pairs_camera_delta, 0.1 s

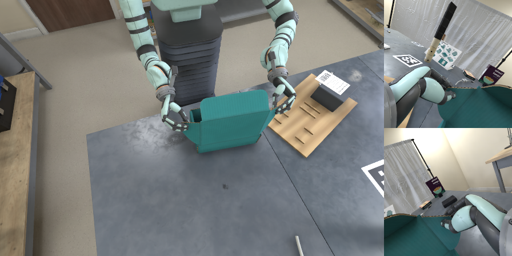R -18 -10 617, 81 58 -4, -55 74 -39, 0, tips 11 33 103, 16 42 104, 1 44 106. L 276 -61 642, -54 83 -14, -83 -49 28, 0, tips 12 -33 104, 19 -41 105, 1 -44 105. Base. Camera 1483, -2 -47 -88

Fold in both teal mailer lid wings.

R: position x=+5 y=-1 z=+6 rotation rx=+0.2 ry=+0.0 rz=+0.2 grip=+1 thumb thumb_x=+6 thumb_y=+19 thumb_z=-8 index index_x=+0 index_y=-12 index_z=-6 middle middle_x=+3 middle_y=-13 middle_z=-8 | L: position x=-7 y=-2 z=+1 rotation rx=+0.1 ry=-0.3 rz=-0.4 thumb thumb_x=+4 thumb_y=-22 thumb_z=-11 index index_x=-3 index_y=+14 index_z=-7 middle middle_x=+3 middle_y=+10 middle_z=-6 | base forward=+0 left=+0 turn_left=+0.0
